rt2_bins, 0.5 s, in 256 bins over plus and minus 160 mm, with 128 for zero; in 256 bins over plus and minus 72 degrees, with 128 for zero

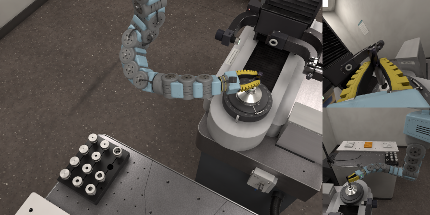R 428 372 194, 3 100 -1, 97 -3 -25, 15. Base. Camera 1122 -168 1167, -55 11 -83, 21 98 -1

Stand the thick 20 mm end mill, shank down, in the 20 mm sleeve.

0 126 130 119 129 129 128 235 128 128 128
